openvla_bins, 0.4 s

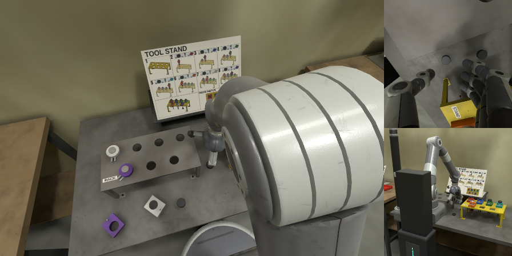R 87 102 768, 0 54 84, 13 -83 54, 62, tips 0 -43 176, 30 41 178, 0 42 178, -30 41 178. Base. Camera 839, 0 -54 -84

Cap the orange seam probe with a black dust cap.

127 131 132 128 128 128 104 128 128 128 128 128 128 128 128 128 128 128 128 128 128 128
